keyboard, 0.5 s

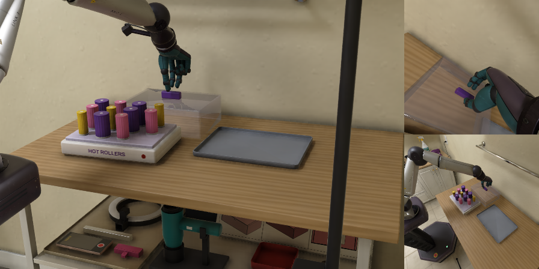R -96 365 1450, 0 100 0, 36 0 93, 28, tips 15 25 125, 23 68 125, 6 69 125, -10 40 66, -22 39 60. Base. Camera 488, -1 34 94, 100 2 0

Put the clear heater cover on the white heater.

> a2 f26
